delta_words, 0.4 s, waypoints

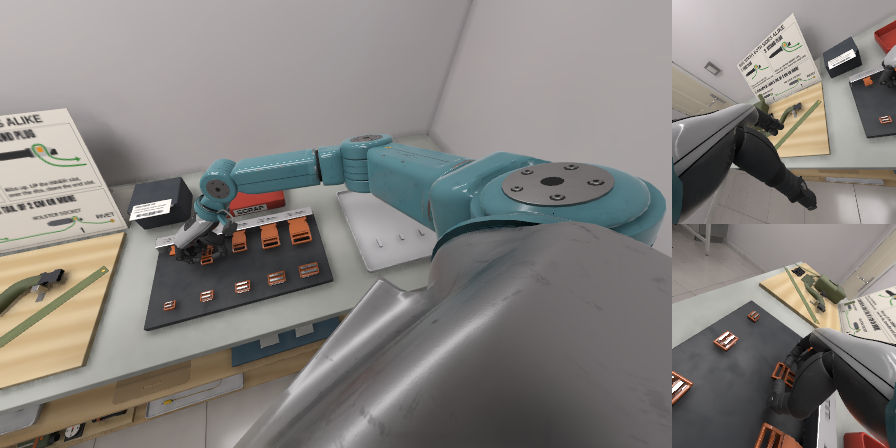R -305 506 291, 6 99 -13, -97 2 -25, 12, tips 18 28 107, 18 64 108, 6 44 63. L -451 302 20, 0 100 0, 75 0 -66, 96, tips 15 12 123, 21 -106 124, 4 -106 125. Base. Head -49 52. Camera 529, 0 78 62, 100 0 0

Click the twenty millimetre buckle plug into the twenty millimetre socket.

R left 3 up 1 away 8 tipaway 0 close 12t499502498i501494498m500500501 L right 0 B500500500
